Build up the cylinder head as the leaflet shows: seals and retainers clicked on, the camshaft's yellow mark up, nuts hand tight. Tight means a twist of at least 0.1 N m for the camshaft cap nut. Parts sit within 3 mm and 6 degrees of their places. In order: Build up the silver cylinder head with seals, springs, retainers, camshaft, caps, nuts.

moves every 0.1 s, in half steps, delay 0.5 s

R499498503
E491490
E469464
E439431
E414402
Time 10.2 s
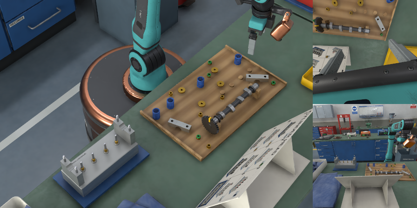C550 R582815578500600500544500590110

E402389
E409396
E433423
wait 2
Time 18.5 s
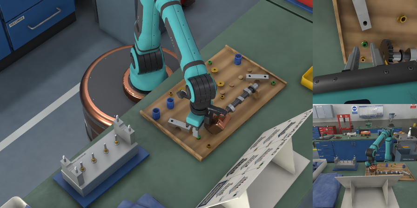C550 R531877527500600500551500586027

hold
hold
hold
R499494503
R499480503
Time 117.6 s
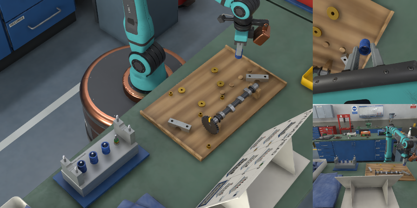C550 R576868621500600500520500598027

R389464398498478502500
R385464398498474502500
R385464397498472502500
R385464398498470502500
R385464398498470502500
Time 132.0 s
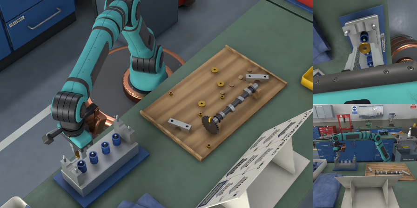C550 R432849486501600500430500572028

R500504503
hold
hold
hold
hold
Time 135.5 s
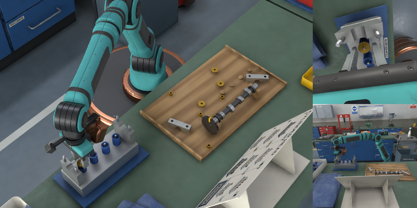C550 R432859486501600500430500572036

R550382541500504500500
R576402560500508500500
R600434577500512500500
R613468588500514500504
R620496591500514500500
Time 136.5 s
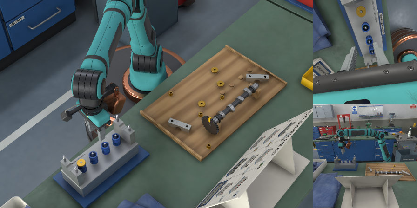C550 R449835499500600500435500576040

R622526598498514499500
R621526596499514497500
R619528596501514498500
R620526596501516498500
R619526597501516498500
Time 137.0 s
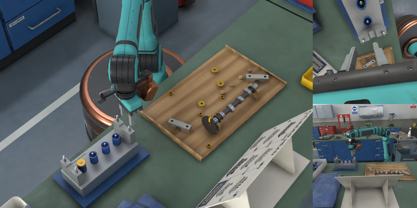C550 R473840517500600500443500582040

R621524596501516498500
R620522594501516498500
R620522595501516498500
R620522597501514498500
R616530594499514497500
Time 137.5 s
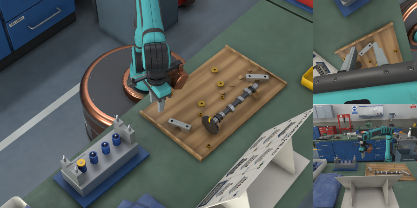C550 R497846535500600500452500588040

R609544586499512497500
R594564573501510498500
R573588556501508498500
R549594540
R527586525
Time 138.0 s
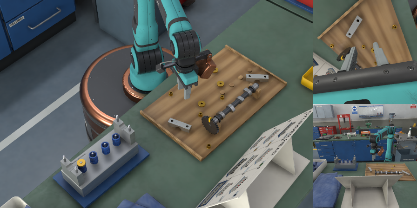C550 R520851553500600500462500592040

R511562512
hold
R501514504
hold
hold
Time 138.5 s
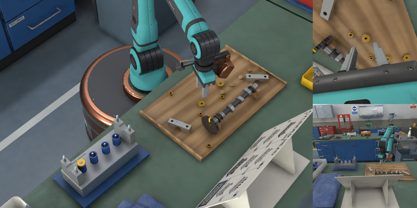C550 R536865565500600500467500595040

hold
R497510501
R496524501
R494542500
R494552500
R496550501
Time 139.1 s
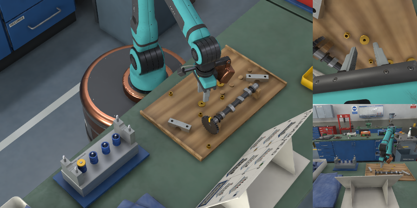C550 R537872566501600500468500595040

R496542501
R497528503
hold
hold
R499500502500500500460
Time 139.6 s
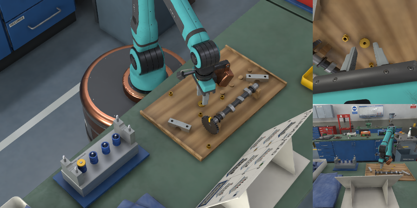C550 R536877566501600500468500595040

hold
hold
hold
R499494502
R499480502
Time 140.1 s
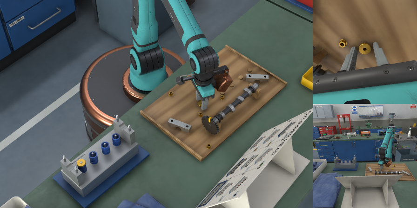C550 R536883566501600500468500595040

R501462504
R501448504
R499444504
R499458504
hold
hold
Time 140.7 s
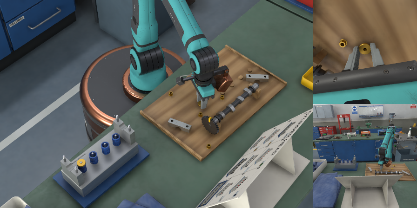C550 R536882566501600500468500595027

R499494502
hold
hold
R499480502
R497460501
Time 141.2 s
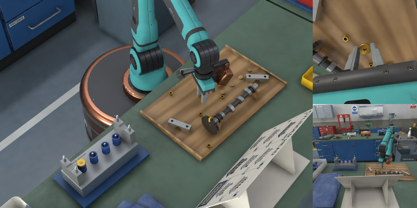C550 R536874566501600500468500595027

R487426494
R472402484
R451394464
R429402448
R407422432499502502500
R390442421499504502500
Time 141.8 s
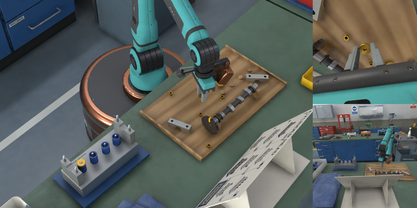C550 R536872566501600500468500595027

R381452416
R378458412
R377458413499502502500
R377460413499504502500
R378462416
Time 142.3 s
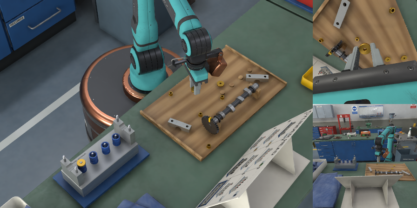C550 R527854559501600500468500595027

R380464415499504502500
R380466416
R380466414499504502500
R378466412
R380464414
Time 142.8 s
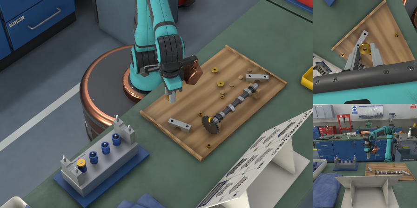C550 R504846542501600501470500595027

R379462414498504501500
R380460419
R380462419
R380470418500502500500
R384492418500504500500
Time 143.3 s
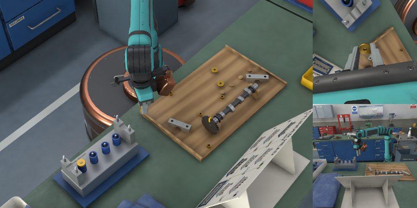C550 R481839525501600501472500596027

R391520422
R411560438
R435590458499502502500
R462600478
R482592491
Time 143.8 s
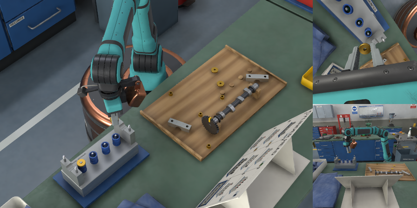C550 R458832508501600500474500596027

R492568498
R496544501
R498524501
R500514502
R500510502
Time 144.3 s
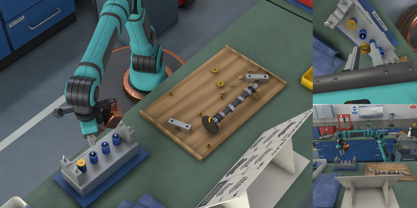C550 R441843496501600500476500597027

R500510502
hold
hold
R500498502
hold
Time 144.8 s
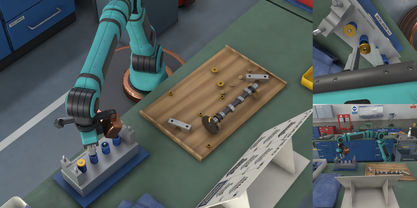C550 R440853495500600500476500597027

hold
R498502501
R498508500
R498514500
R500516500
R500516502
R498516501
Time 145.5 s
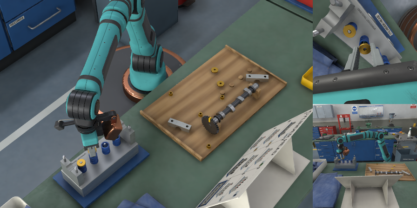C550 R440855495500600500476500597027

R497516503
R497516503
R499510504
hold
R499502504
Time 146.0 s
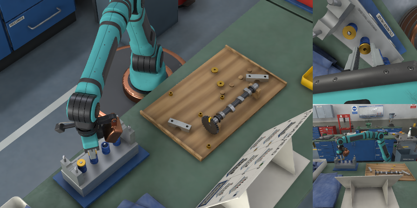C550 R440858495500600500476500597027

R499496504
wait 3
R497496503500500500514
R497496503500500500509
hold
hold
R500494502
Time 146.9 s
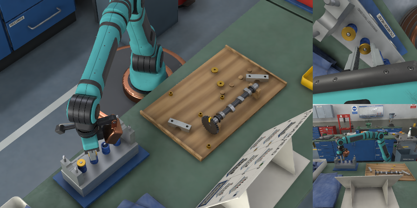C550 R440859494500600500476500597027

R501480502
R501460504
R504428507
R512402511
R528386528
R548388545
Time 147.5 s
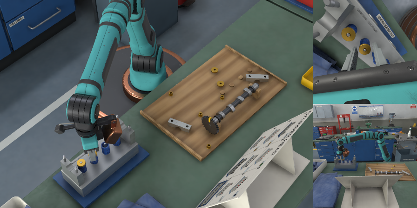C550 R440859495500600500476500597036

R571414568
R590444583500500500503
R603480590
R608504594500500500495
R608520596
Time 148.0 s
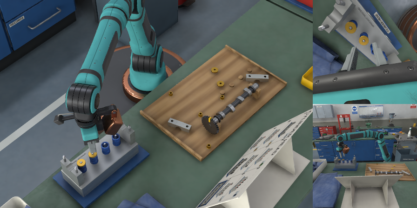C550 R442846496500600500476500597036

R608528596
R608528594
R608528594500500498500
R611528592
R612530595
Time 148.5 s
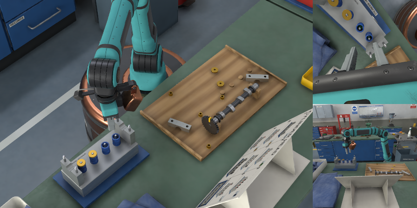C550 R459836510500600500476500597035

R612530595
R609530598
R608530596
R610532596
R610532594
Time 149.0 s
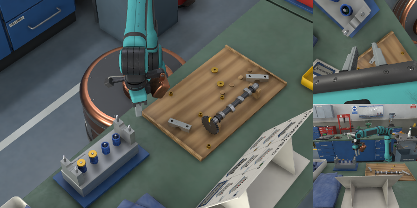C550 R480842528500600500476500597034

R612530595
R610528594
R610528594
R608530594
R609530592
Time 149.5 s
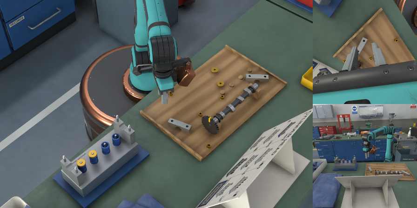C550 R502849546500600500476500597034

R610532594
R610532594
R610532594
R607530591
R596536584
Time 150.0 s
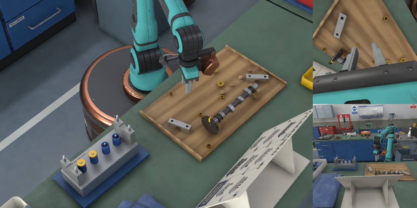C550 R524855564500600500476500597034

R581542572
R555548551
R531546531
R515534514
hold
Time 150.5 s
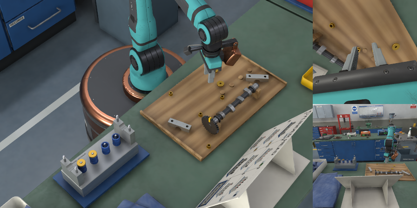C550 R545862582500600500476500597034

hold
R500500502
hold
hold
hold
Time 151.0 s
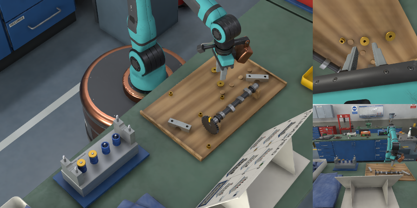C550 R556871591500600500476500597034

hold
R498498500
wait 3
R500510502
R500524502
R500542502
R500550500
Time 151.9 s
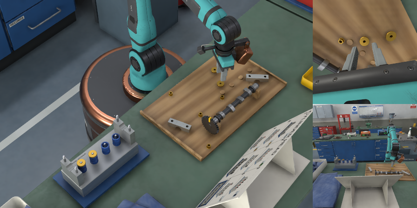C550 R556872591500600500476500597034

R500550500
R500542500
R498526501
hold
hold
R500498502500500500466
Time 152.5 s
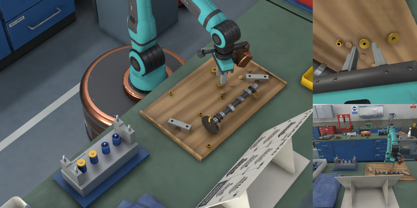C550 R556877591500600500476500597034

hold
hold
hold
R498494501
R498480501
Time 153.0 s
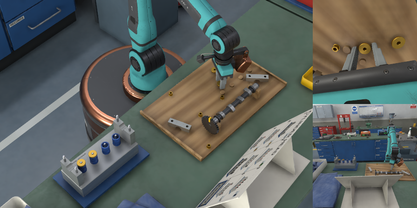C550 R556883591500600500476500597034

R498464501
R500450500
R500446500
R500458500
hold
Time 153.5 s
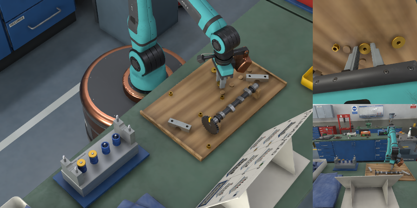C550 R556883591500600500476500597028

hold
hold
hold
R498480501
R496460501
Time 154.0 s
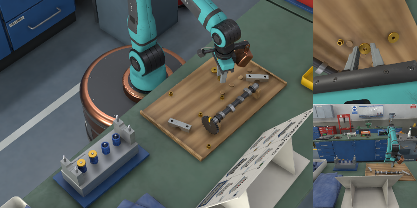C550 R556874591500600500476500597028

R487426495
R473404483
R450400462
R428410442
R407430427
R395448417
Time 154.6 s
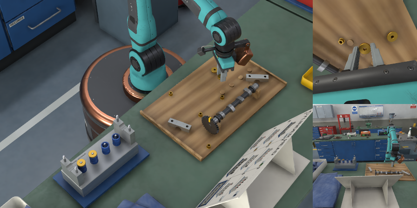C550 R556872591500600500476500597028

R386462413
R383472410
R379476407
R379480407
R377480407
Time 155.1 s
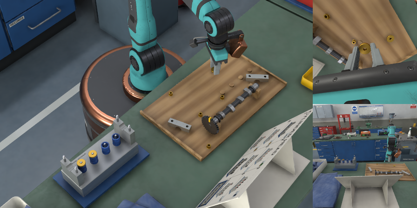C550 R547855583501600501476500597028

R377480407
R377478407
R382478406
R381476408
R381474408
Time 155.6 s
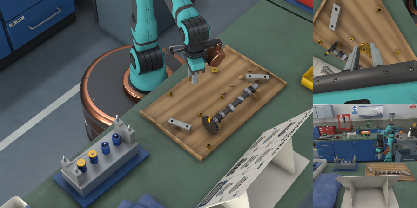C550 R525849565501600501476500597028

R381474408
R381474408
R383476408
R385478407
R384478406
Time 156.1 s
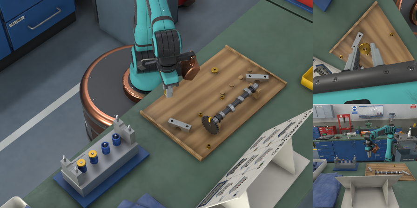C550 R502845547501600501476500597028

R384480406
R381482408
R386490411
R400518421
R418550434
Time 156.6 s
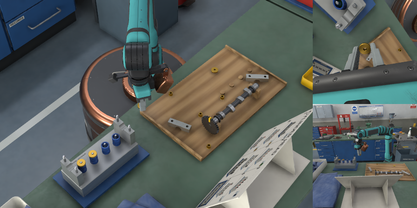C550 R479840529501600500476500597028

R443574455
R465578475
R484562490
R492542498
R498524501
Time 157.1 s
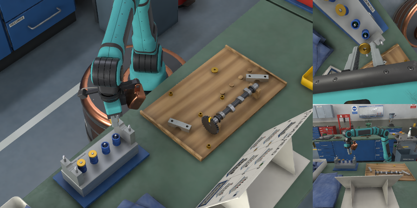C550 R457838510501600501476500597028

R498516501
R500510502
R500508502
hold
hold
